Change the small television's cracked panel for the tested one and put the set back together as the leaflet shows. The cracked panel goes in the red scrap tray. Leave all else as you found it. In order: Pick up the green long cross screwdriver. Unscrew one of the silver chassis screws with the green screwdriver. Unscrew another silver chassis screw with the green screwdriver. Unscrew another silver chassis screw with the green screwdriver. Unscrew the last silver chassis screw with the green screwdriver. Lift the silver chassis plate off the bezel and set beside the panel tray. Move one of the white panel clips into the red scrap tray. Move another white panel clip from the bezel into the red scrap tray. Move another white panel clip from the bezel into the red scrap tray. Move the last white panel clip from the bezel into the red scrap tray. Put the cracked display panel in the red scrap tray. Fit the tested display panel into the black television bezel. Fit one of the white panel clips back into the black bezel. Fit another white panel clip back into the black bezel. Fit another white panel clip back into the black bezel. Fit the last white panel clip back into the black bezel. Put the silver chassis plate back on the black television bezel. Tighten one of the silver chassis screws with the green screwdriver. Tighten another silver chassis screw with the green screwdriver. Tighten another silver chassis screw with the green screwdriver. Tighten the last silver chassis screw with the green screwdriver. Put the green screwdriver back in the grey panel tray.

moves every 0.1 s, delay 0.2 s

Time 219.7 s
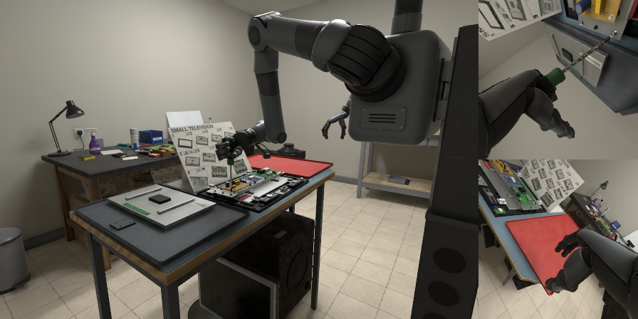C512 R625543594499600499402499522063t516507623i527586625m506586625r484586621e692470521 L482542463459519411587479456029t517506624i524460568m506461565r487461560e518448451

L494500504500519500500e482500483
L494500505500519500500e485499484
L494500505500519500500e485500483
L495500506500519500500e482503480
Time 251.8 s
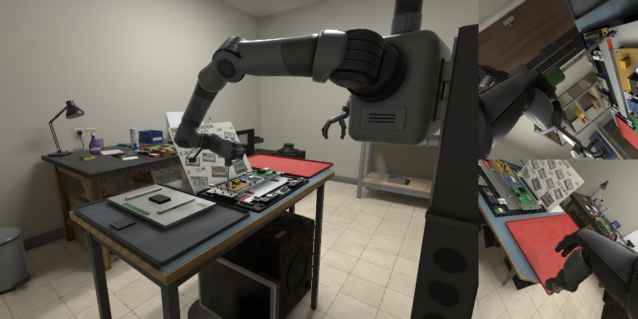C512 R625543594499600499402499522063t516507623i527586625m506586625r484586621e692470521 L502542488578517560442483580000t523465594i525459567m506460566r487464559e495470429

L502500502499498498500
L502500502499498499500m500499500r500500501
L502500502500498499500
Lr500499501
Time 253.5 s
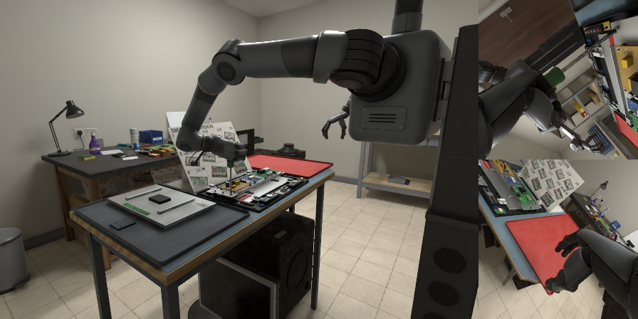C512 R625543594499600499402499522063t516507623i527586625m506586625r484586621e692470521 L504543489576515564438486577000t523465594i525459567m506460566r487464559e494471429

Lm500499500r500498501
Lr500497502
L499504499501499498500m500498499r500497503
L498503500501495498500r500497502
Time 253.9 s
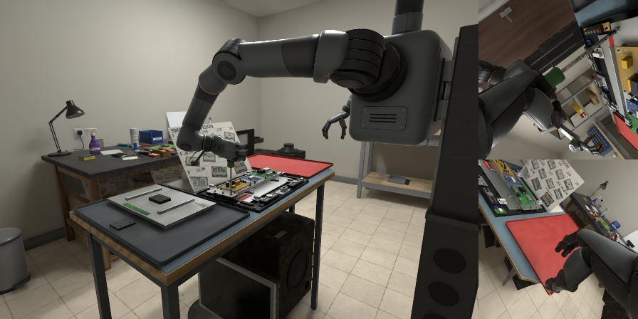C512 R625543594499600499402499522063t516507623i527586625m506586625r484586621e692470521 L504544489576516563438486577000t523465594i525459567m506460565r487463559e494471429

L497503502501491498500m500499496r500499500
L495503504501487498500m500500495r500500498
L493504504501484499500
L492504504501483499500
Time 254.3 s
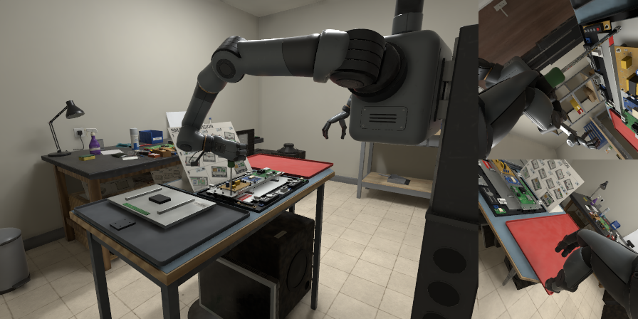C512 R625543594499600499402499522063t516507623i527586625m506586625r484586621e692470521 L504544490571516568433486573000t523465594i525459567m506459566r487460561e493470427

L492503504501483498500m500500499r500503498
L491504504501482498500r500504498
L491504503501482499500r500504497
L491503501501482499500m500500498
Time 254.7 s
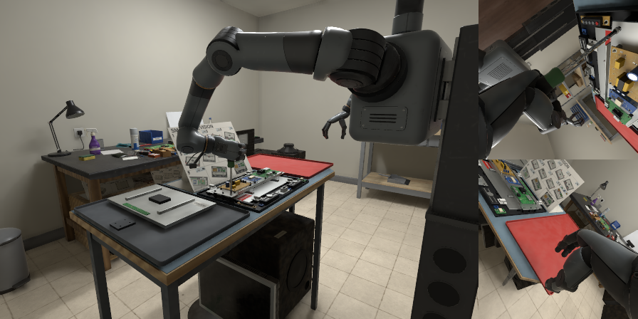C512 R625543594499600499402499522063t516507623i527586625m506586625r484586621e692470521 L500544493552516584417486554000t523465594i525459567m506460565r487462560e491466420

L491503501502482499500m500499497r500500498
L490502501502482499500m500499496r500498500
L490503500501482499500
L490503500501482499500
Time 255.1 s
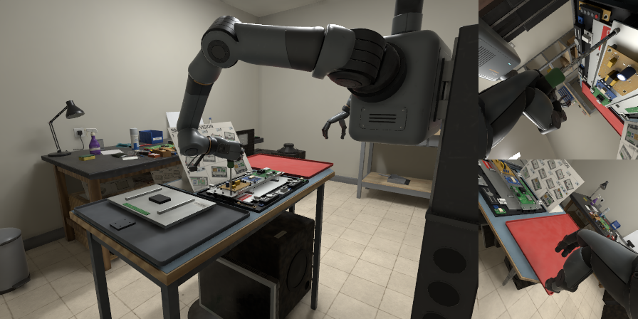C512 R625543594499600499402499522063t516507623i527586625m506586625r484586621e692470521 L495544495528516595406486530000t523465594i525459567m506460566r487465558e490462412

L490503500501482499500m500500499r500498501
L490503500501482499500r500497502
L490504499501482500500m500500498r500496502e498504476
L490503498501482500500e498505474
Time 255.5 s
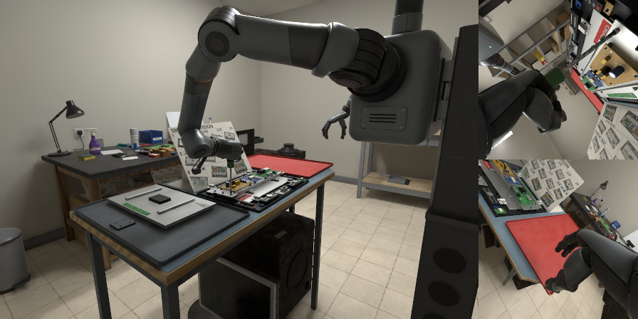C512 R625543594499600499402499522063t516507623i527586625m506586625r484586621e692470521 L490544496503515599401486505000t523465594i525459567m506459565r487463559e489460404

L490502497501482500500m500501497r500499500
L490503497501481500500m500502495r500501498
L490503497500481500500
L491503496500481500500m500501498r500503498
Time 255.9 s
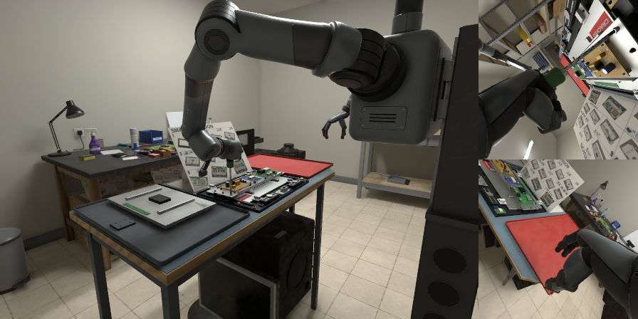C512 R625543594499600499402499522063t516507623i527586625m506586625r484586621e692469521 L486544496478515596403486480000t523465594i525458567m506459566r487460561e488461395

L492503495501480500500m500501497r500505498
L492503495501480500500m500501495r500506497
L492503495500482500500m500501493r500506497
L493503495501485499500r500504495
